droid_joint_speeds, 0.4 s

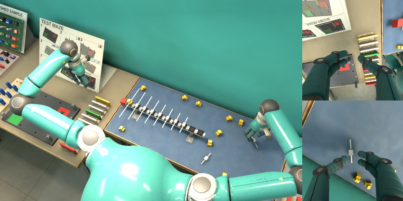R joints 115 93 -81 106 102 -85 -94, 501 -345 55, 0 0 -100, -68 74 0, 24, tips 0 -21 145, 12 20 146, -12 20 146. L joints 131 123 -82 111 -71 105 -88, 362 486 169, 0 1 -100, -28 -96 -1, 24, tips 0 21 145, 12 -20 146, -12 -20 147. Torso joints 338. Base. Camera -244 -263 1262, 49 30 -82, 45 -89 -5

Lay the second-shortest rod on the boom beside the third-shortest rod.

[-0.02, 0.00, 0.00, -0.04, 0.01, 0.01, -0.06, 0.81, 0.000, 0.000, 0.000, 0.000, 0.000, 0.000, 0.000, 0.000, 0.000, 0.00, 0.00, 0.00, 0.00, 0.00, 0.00, 0.00, 0.81, 0.000, 0.000, 0.000, 0.000, 0.000, 0.000, 0.000, 0.000, 0.000, 0.000, 0.000, 0.000, 0.000]
